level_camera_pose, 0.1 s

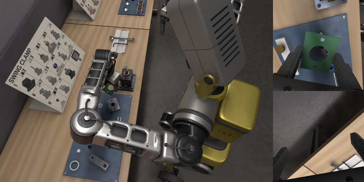R 150 664 765, 0 100 0, -65 0 -76, 110. L -141 756 465, 0 100 0, 83 0 -56, 55. Base. Camera 898, -2 87 50, 100 2 0
R538666441500600500435500424110 L465689366500600500583500444055 B500500500

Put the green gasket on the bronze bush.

L471683377500600500591500459045
